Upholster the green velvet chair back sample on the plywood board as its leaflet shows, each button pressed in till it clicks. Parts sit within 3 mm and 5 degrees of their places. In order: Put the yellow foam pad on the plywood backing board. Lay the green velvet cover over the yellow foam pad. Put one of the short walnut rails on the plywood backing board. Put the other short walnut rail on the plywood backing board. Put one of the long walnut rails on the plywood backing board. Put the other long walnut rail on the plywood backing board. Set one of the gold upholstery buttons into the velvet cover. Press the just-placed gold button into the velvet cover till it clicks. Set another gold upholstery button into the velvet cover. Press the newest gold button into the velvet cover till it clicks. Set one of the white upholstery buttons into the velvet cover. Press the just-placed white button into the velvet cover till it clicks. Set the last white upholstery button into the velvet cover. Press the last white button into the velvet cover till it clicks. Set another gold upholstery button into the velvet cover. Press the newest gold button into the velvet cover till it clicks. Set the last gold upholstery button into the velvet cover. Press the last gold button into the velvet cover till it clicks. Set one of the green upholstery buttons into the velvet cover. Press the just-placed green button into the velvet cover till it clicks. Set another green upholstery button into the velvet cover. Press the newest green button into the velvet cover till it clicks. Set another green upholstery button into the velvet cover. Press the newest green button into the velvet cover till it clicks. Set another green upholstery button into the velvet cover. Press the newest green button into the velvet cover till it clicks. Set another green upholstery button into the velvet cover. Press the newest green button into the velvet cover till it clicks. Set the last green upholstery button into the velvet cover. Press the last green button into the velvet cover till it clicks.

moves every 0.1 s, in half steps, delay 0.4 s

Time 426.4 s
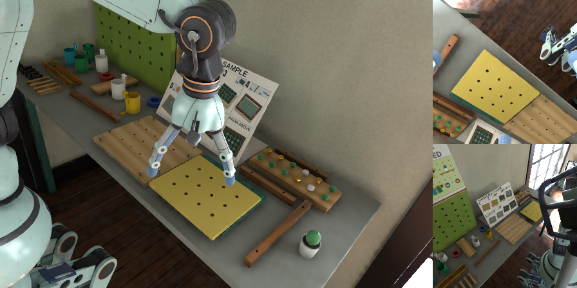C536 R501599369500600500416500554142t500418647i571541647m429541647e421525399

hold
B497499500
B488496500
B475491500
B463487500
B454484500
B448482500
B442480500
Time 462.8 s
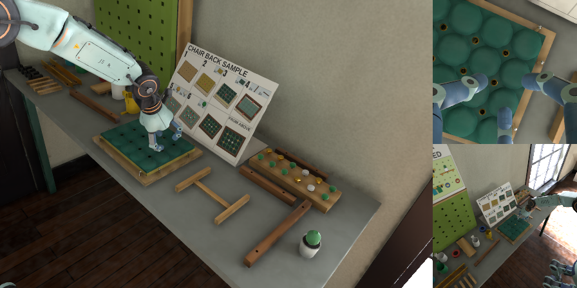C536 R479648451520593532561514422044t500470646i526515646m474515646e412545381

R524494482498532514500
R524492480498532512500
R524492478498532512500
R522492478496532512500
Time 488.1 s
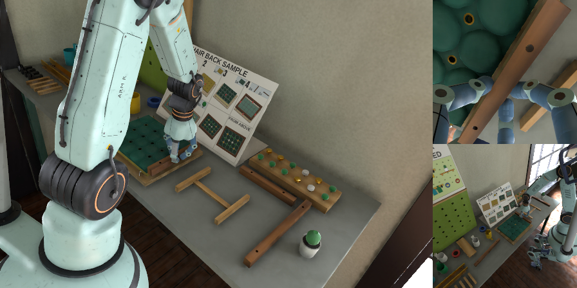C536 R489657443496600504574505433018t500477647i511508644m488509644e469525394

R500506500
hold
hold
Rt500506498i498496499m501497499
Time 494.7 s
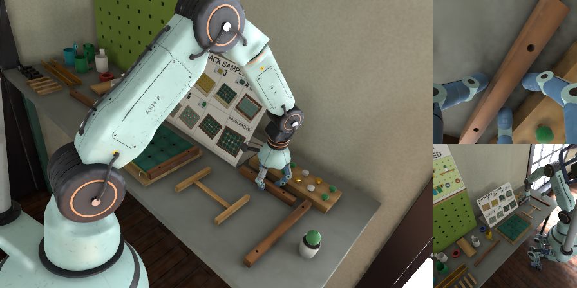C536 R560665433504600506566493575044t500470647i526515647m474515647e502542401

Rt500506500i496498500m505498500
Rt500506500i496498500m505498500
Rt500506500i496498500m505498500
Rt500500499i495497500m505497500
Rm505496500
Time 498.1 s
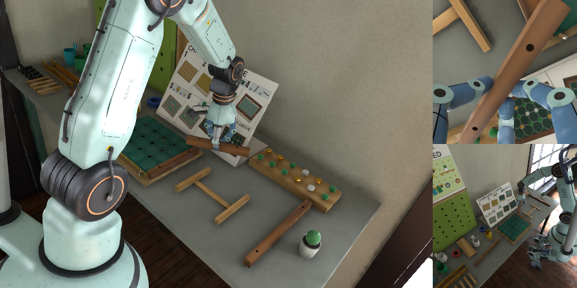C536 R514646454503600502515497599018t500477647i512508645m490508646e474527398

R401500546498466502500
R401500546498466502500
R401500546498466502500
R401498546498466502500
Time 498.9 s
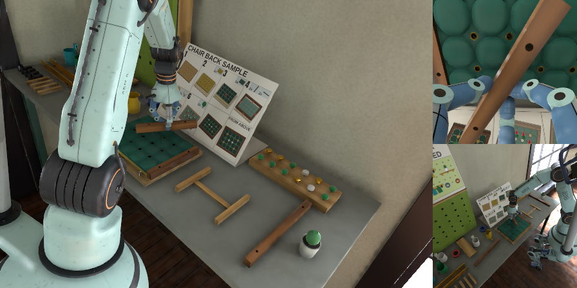C536 R470646475502600499463501593016t500477647i511508644m492508645e463530408

R405506546498468502500
R417518541498472502500
R450536525500482502500
R482546508500492502500
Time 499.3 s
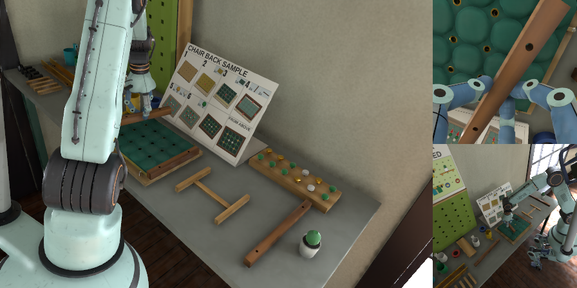C536 R449645485503600498440503580016t500477647i511508645m491508645e456535417

R498530500
R500510500502500500500t500509497i499495499m501493498
hold
hold
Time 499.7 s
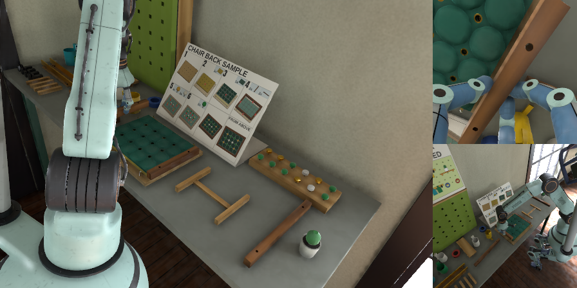C536 R434651492503600497427504568016t500477647i511508645m491508645e450542425

R502508498498502500500
R502516496
R500518498
R500516498i497497498m503496498
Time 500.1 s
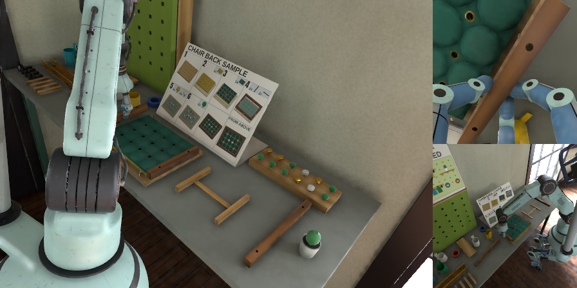C536 R434654492503600498426504568016t500476647i511508645m491508645e450542425

R500510498
hold
hold
R502502498
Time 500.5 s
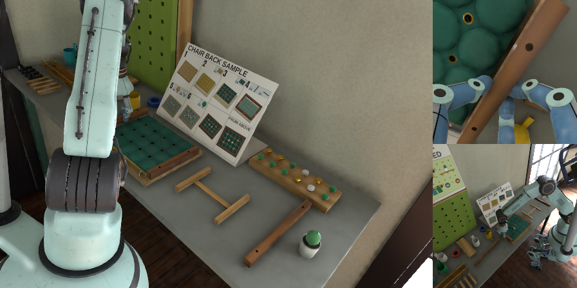C536 R434657492503600497427505568016t500476647i510508645m491508645e450543426

R504502496500498502500
R504502496
R502502498500500502500
R500502500
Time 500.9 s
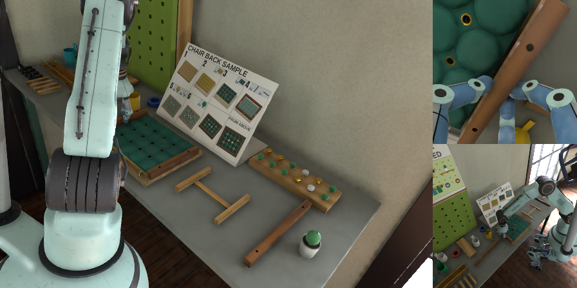C536 R434658492503600497427505568016t500477647i510509644m492509645e450543426

R500506502
hold
hold
hold
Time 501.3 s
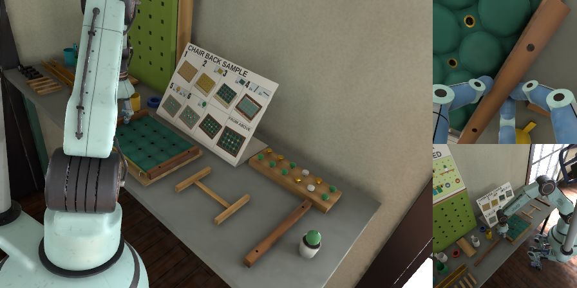C536 R435658491502600497427504568016t500477647i509509644m492509645e451543426

hold
hold
R498498500
hold
hold
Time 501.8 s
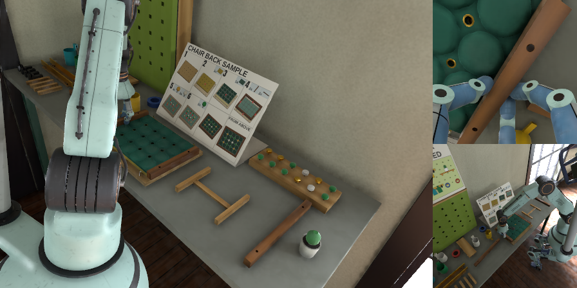C536 R435659491502600497427504568016t500477647i509509644m492509645e451543427

Rt500506498i499497499m502496499
Rt500502499i500499499m501499499
Rt500499500i501501500m499501500
Rt500497500i503502500m497502500
Rt500495499i505503500m495503500
Rt500495499i510503501m488504501
Rt500499500i509502502
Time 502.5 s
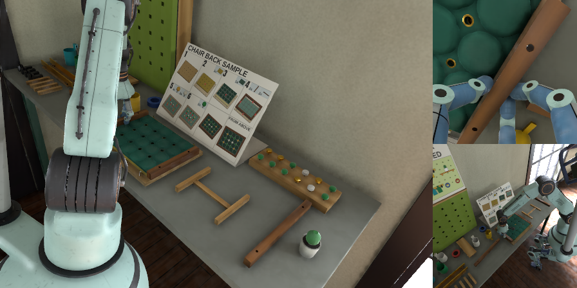C536 R435659491502600497426504568016t500476647i509509644m492509645e450543427

Rt500502500i508501502m491502501
Rt500503500m495500501
R500492500
R500484500
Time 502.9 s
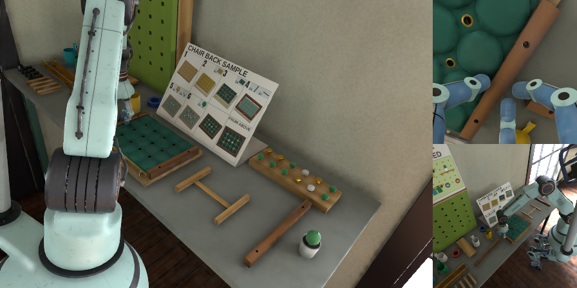C536 R435659491502600497426504568029t500471647i516512645m485512645e450543426

R500480500
R498480500
hold
hold
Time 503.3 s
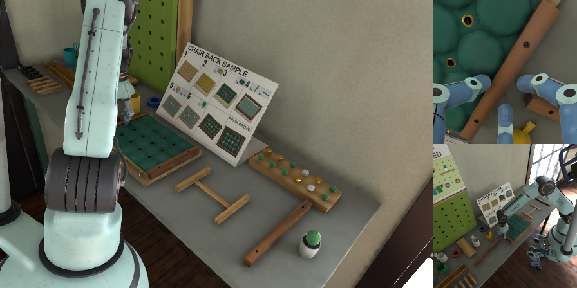C536 R435658491502600497427504568035t500474647i521512646m478513646e451543426

R502500500
hold
hold
hold
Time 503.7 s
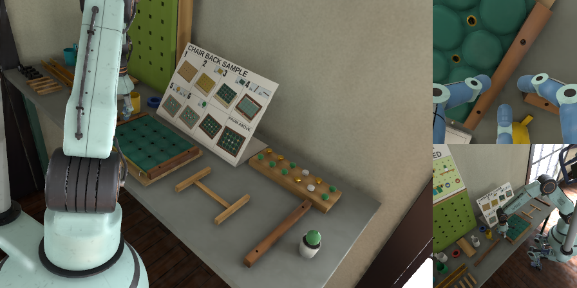C536 R434654491502600497427504568035t500474647i521512646m478513646e451542425

R496468502500498500500t500496500i505503500m496502500
R492440504500492500500
R484446510500480500500
R476466520500468500500m498501500
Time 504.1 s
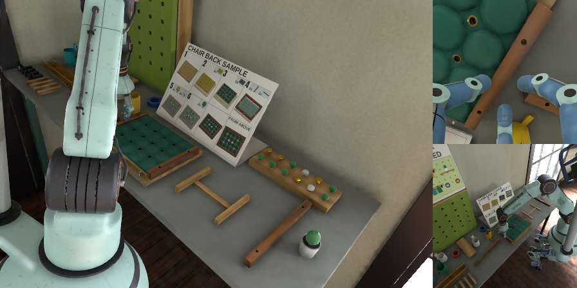C536 R435654491502600497427504568035t500474647i521512646m478513646e451541425

R470484523500464500500
R472496524500462502500
R472500524500462502500
R472502524500464500500
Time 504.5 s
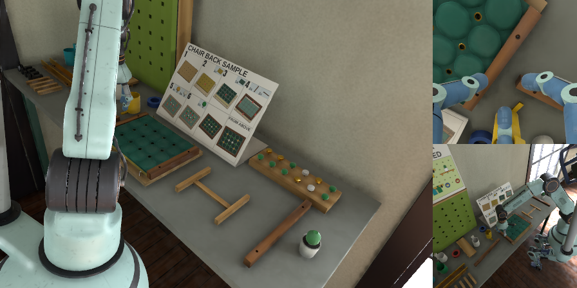C536 R431644494502600497417503556044t500470647i526515646m474515646e450539422

R470502523500462500500
R470502523500462502500
R472502522500462502500
R472502522502462502500
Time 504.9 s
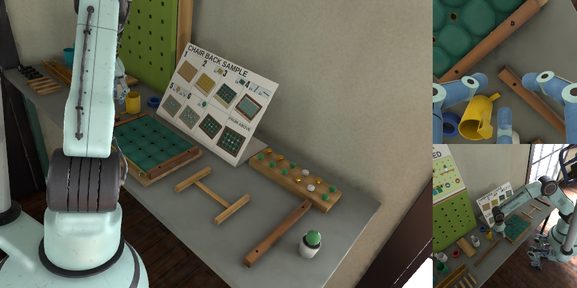C536 R425643499502600497405503531044t500470647i526515646m474515646e446543426

R472500522502462502500
R470500523502462502500
R470502523500464500500
R470502523500462500500
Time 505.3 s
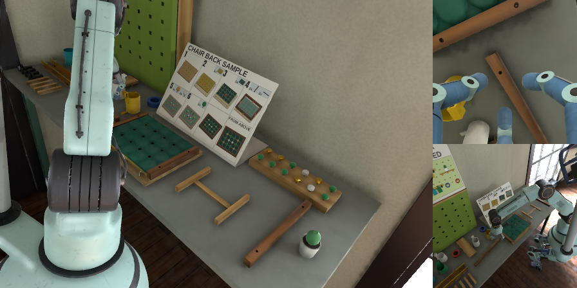C536 R418644504502600498400502502044t500470647i526515646m474515646e443547429

R472502522500462502500
R472500522502462502500
R470500523502462502500
R470502523500462500500
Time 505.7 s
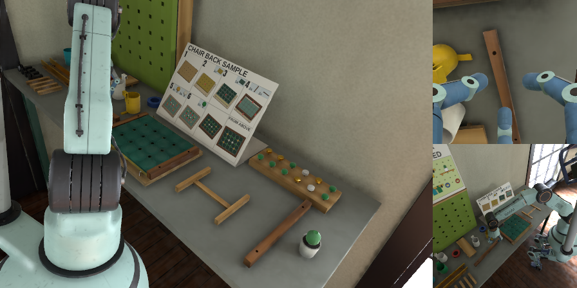C536 R412644509502600499404501474044t500470647i526515646m474515646e439552433

R472502524500464500500
R472502524502462502500
R472506524502462502500
R474514522500464502500
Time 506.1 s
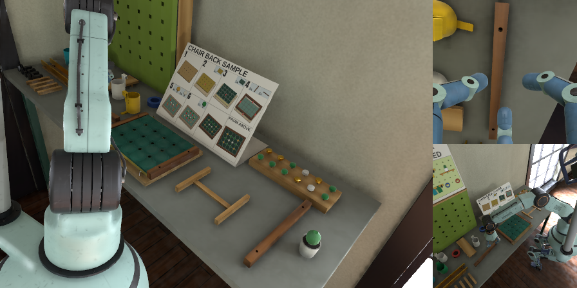C536 R405644514501600499415501447044t500470647i526515646m474515646e435557437

R480532518500474502500
R488544512502484500500
R494530506502492500500
R498510500
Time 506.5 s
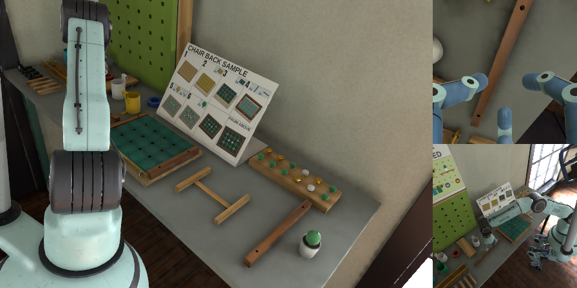C536 R399645519500600500434500425044t500470647i526515646m474515646e431565440

R500500500500500500500
hold
hold
R504522502
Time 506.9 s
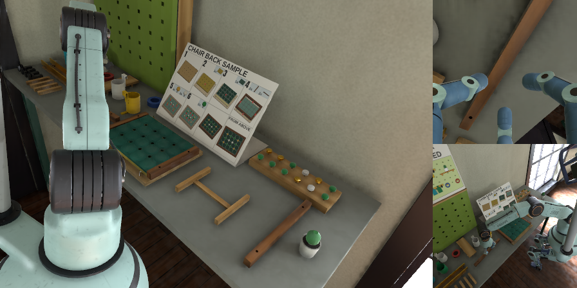C536 R397652521500600500440500420044t500470647i526515646m474515646e429569442

R506544504500502500500
R504548502
R502542500
R502536500
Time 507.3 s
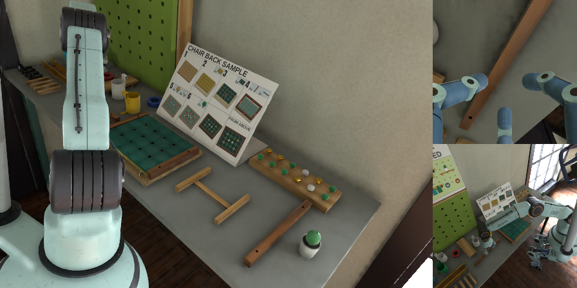C536 R398653521500600500440500420044t500470647i526515646m474515646e429570443

R500532500
R500522498
hold
hold
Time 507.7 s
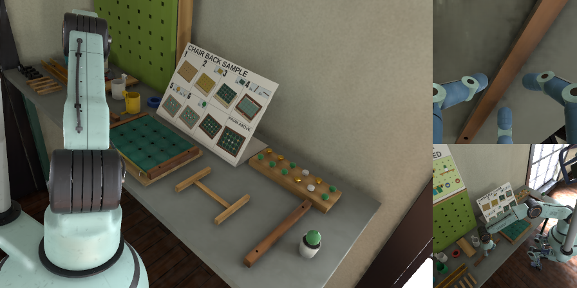C536 R398663521500600500439500421044t500470647i526515646m474515646e429573444

hold
Rt500505500i497498500m504498500
hold
Rt500505500m504498500
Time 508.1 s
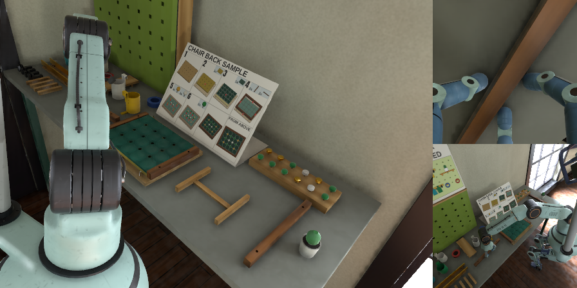C536 R398665521500600500439500421044t500470647i526515646m474515646e429574445

Rt500505500i497498500m504498500
Rt500505500i497498500m504498500
Rt500505500i497498500m504498500
Rt500501500i497498500m504498500
Ri497498501m504497500
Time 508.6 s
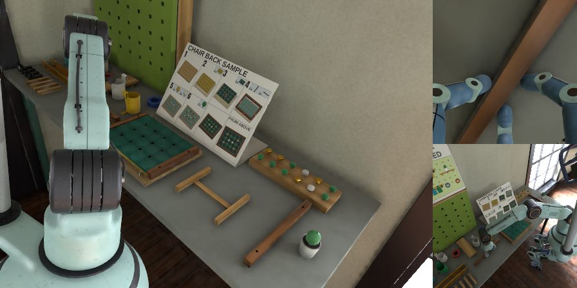C536 R398665521500600500439500421036t500475647i524514646m478513646e429574445

Ri501501501m504497500
Rm505496500
Ri502501500m505496500
Rm505496499
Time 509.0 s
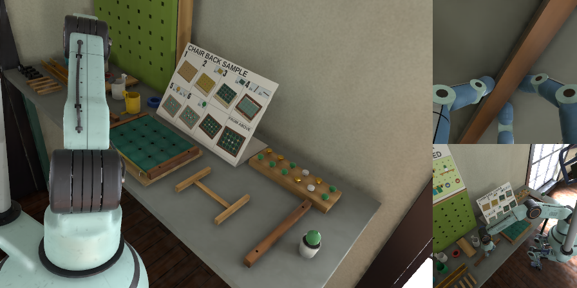C536 R398665521500600500439500421029t500478647i520512647m482512647e429574445

Rt500503499i497498499m503497498
Rt500507497i492495497m506495496
Rt500509496i490494496m507494495
hold
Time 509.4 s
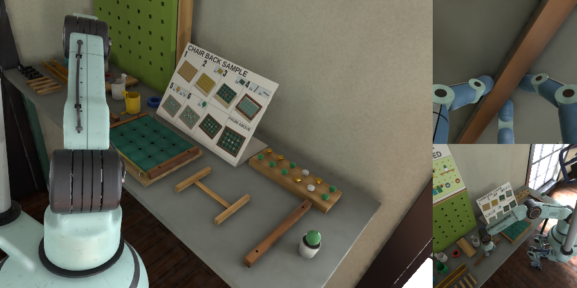C536 R398665521500600500439500421028t500477647i522513647m485510648e429574445

Ri496496498m505493497
Ri499497499m503492497
Rm503492498
R500496500i500496500m502492498
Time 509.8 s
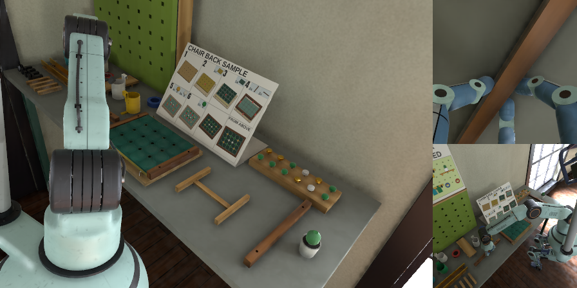C536 R398665521500600500439500421020t500478646i515510645m489510646e429574445

R500484500
R500466500
R498444500
R500428494
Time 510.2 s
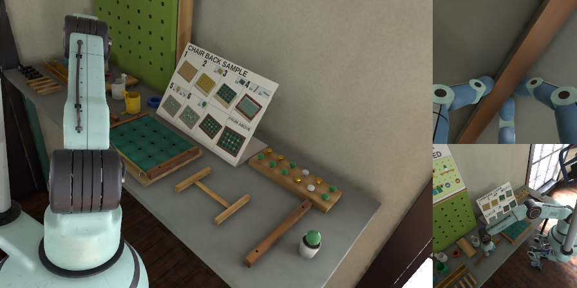C536 R398665521500600500439500421020t500478646i514510645m489509646e429574445

R514430474i501496499m501492498
R529444450500502500500
R541468427
R547488413500502498500
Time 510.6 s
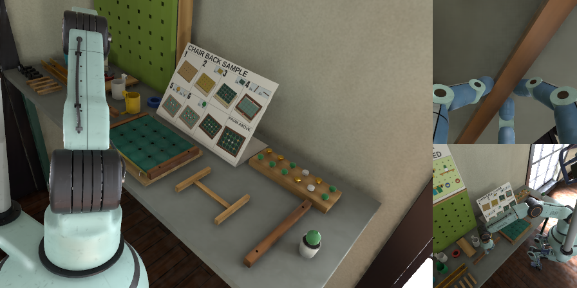C536 R398654520500600500439500421020t500478647i515510645m489509646e430569442

R552496407500504498500
R552496405500504498500t500509497i502495500
R554498405500502498500
R554500409500502498500
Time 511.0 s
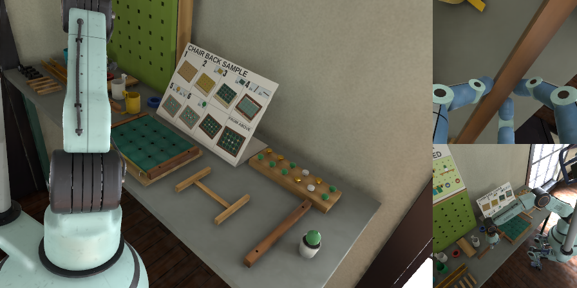C536 R407647506501600501438501422020t500477647i515509645m489508646e437550431

R552502409500504498500t500509497i496498498m505495497
R550502409
R552502407500502498500
R554500407500504498500
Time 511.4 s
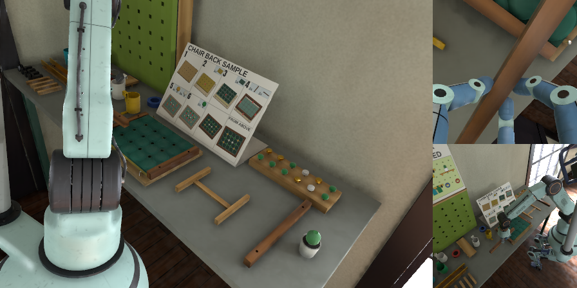C536 R418646485501600502436503423021t500477647i516509645m489508646e446536417

R552498407
R550496405500502498500
R546502411500504498500
R541512421
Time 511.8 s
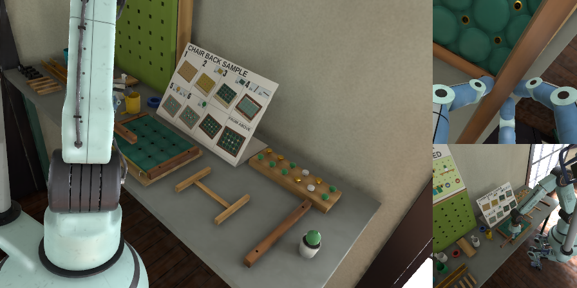C536 R429647465502600504434504425019t500478647i514510645m490510646e453527403

R529530450
R512540480
R502530494
hold
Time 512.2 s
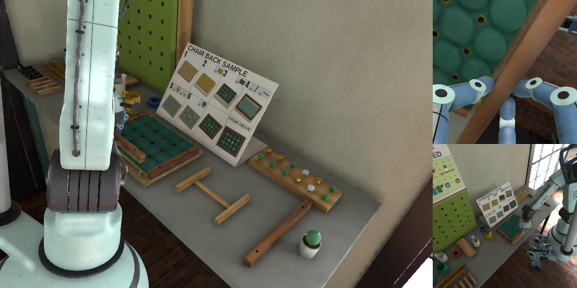C536 R440648445503600504432505426019t500478647i514510645m490510646e459521388

hold
hold
R502502504502500494500
R502504508506500490500
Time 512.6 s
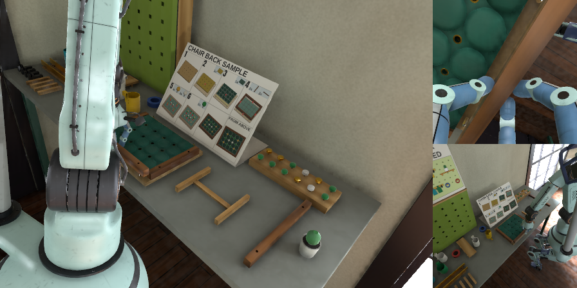C536 R441654442503600504433505426019t500478647i514510645m490510646e458522391

R500504508506500490500
R498504506506500490500
R500504508506500490500
R500504508506500490500
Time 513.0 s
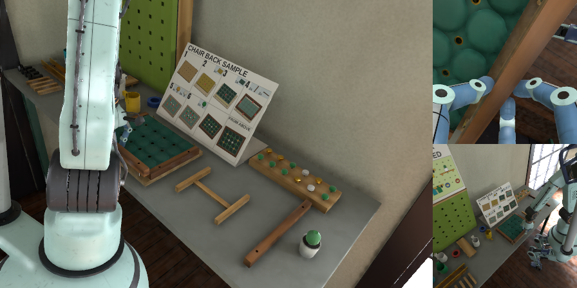C536 R442654443507600506433509427019t500478647i514510645m490510646e457522392

R500510504
R498514500502500496500
R500508500
R500502500
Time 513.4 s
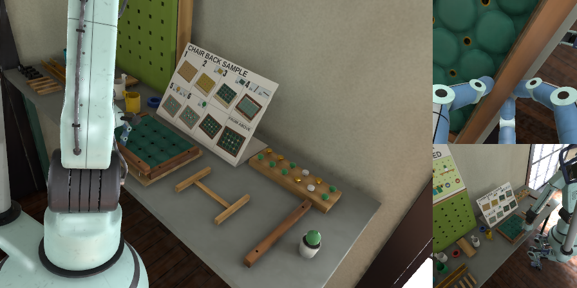C536 R442655445514598510434517427019t500478647i514510645m490510645e456523394

hold
hold
R502500502502500500500
R504500504
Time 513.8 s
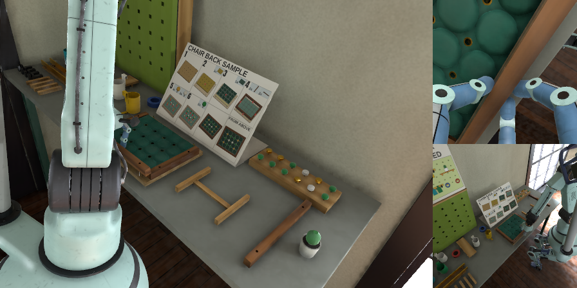C536 R442657445516598511434519427019t500478647i514510645m490510645e455524396

R504500502
hold
R500504500
R498506500
hold
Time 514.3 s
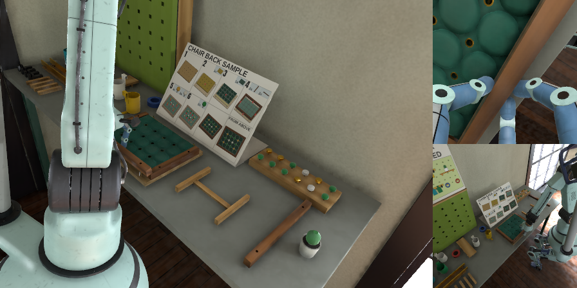C536 R442657446516598512434519427019t500478647i513510645m491510645e455524396

hold
hold
R500496498498504496500
R500490498496508492500
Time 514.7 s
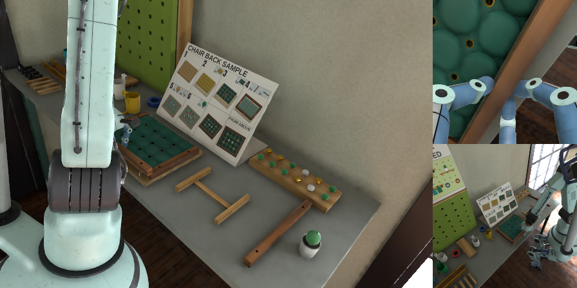C536 R442658446516598512434520427018t500478647i513510644m491510645e455524396

R498496498
R498506498498502498500
R498508498m501492498
hold
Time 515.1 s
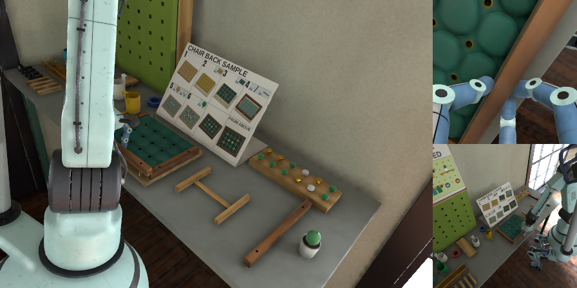C536 R442657445519598510433521429018t500478647i513510644m491510645e454524396

hold
hold
R500500500
hold
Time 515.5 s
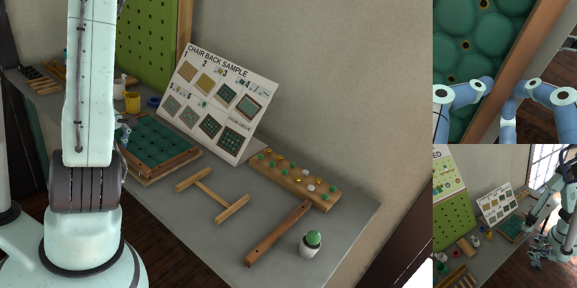C536 R442658445520598509432521430018t500478647i513510644m491510645e454524398

R500500502
R502502504
R502502506
R502500506
R502500504498502502500
R500502502
R498504500500500500500
